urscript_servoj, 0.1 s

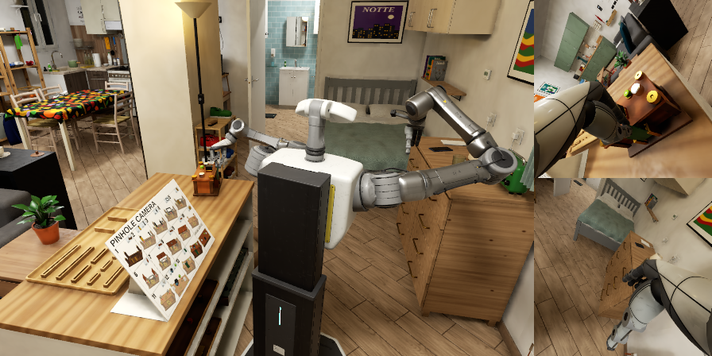R joints 76 71 -31 111 -102 102 -129, 546 -239 327, 0 0 -100, 100 0 0, 104, tips 9 -10 133, 25 112 135, 7 113 135, -11 113 131. L joints 78 11 98 93 -115 -72 33, 350 650 127, -31 -10 -95, 55 -83 -9, 0, tips 17 -38 134, 18 -52 135, 7 -49 68, -12 -47 60. Torso joints 697. Base. Camera -930 -368 808, 79 44 -42, 49 -87 0
servoj([1.3240, 1.2394, -0.5386, 1.9413, -1.7815, 1.7764, -2.2433]) # right
rq_move(0) # right
set_thumb([0.009, -0.010, 0.133]) # right
set_index([0.025, 0.112, 0.135]) # right
set_middle([0.007, 0.113, 0.135]) # right
set_ring([-0.011, 0.113, 0.131]) # right
servoj([1.3613, 0.1903, 1.7189, 1.6193, -2.0033, -1.2641, 0.5785]) # left
rq_move(255) # left
set_thumb([0.017, -0.038, 0.134]) # left
set_index([0.018, -0.052, 0.135]) # left
set_middle([0.007, -0.049, 0.068]) # left
set_ring([-0.012, -0.047, 0.060]) # left
set_torso([0.697])
set_base([0.000, 0.000, 0.0000])

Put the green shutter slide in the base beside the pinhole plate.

servoj([1.3332, 0.2081, 1.7264, 1.5409, -2.0697, -1.3225, 0.5816]) # left
set_thumb([0.014, -0.048, 0.131]) # left
set_index([0.019, -0.045, 0.132]) # left
set_middle([0.007, -0.048, 0.068]) # left
set_base([0.000, 0.000, 0.0001])
